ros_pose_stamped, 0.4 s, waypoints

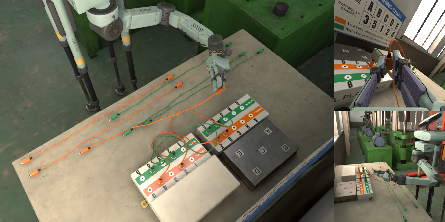R 749 201 173, 78 -62 8, -59 -67 45, 13. Base. Camera 1114 -344 1009, -41 32 -86, 60 80 1
pose: {position: {x: 0.7486, y: 0.2010, z: 0.1728}, orientation: {x: 0.675, y: -0.071, z: 0.618, w: 0.398}}
gripper: {position: 0.0131}
base: {forward: 0.0000, left: 0.0000, turn_left: 0.000}

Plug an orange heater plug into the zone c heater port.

pose: {position: {x: 0.8072, y: 0.1881, z: 0.1517}, orientation: {x: 0.722, y: 0.013, z: 0.671, w: 0.170}}
gripper: {position: 0.0003}
